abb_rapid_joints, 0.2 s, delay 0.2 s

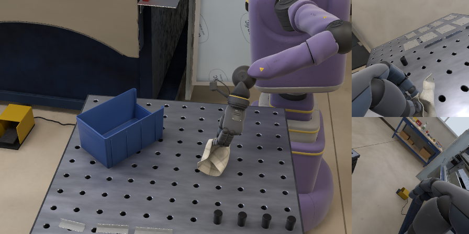R joints 115 4 -67 106 74 -115 95, 412 37 1143, 0 0 -100, 100 0 0, 83, tips 17 -11 104, 26 92 107, 7 92 107. L joints 70 121 -87 112 53 -57 120, 267 712 901, 30 1 -95, 20 -98 6, 0, tips 17 -30 106, 26 -44 107, 7 -44 107. Torso joints 276. Camera 218 1809 1815, 13 -79 -60, -98 -18 2
T_ROB_R: MoveAbsJ [115.3,3.5,-67.3,106.4,74.2,-115.3,95.0], vmax, fine, tool0;
T_ROB_R: g_MoveTo 82.6;
T_ROB_R: Set_thumb [16.7,-10.8,104.2];
T_ROB_R: Set_index [26.3,91.8,106.6];
T_ROB_R: Set_middle [7.2,91.8,106.6];
T_ROB_L: MoveAbsJ [69.7,120.9,-86.7,112.0,53.5,-56.8,119.7], vmax, fine, tool0;
T_ROB_L: g_MoveTo 0.0;
T_ROB_L: Set_thumb [16.9,-30.0,105.8];
T_ROB_L: Set_index [26.3,-43.6,106.7];
T_ROB_L: Set_middle [7.2,-43.6,106.7];
Set_torso [275.6];

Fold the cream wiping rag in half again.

T_ROB_R: MoveAbsJ [115.3,3.5,-67.3,106.3,74.1,-115.2,95.0], vmax, fine, tool0;
T_ROB_L: MoveAbsJ [67.1,113.8,-83.1,107.5,56.0,-65.9,119.0], vmax, fine, tool0;
T_ROB_L: g_MoveTo 0.3;
T_ROB_L: Set_thumb [17.7,-36.3,103.6];
T_ROB_L: Set_index [26.3,-39.4,104.7];
T_ROB_L: Set_middle [7.2,-41.4,105.7];
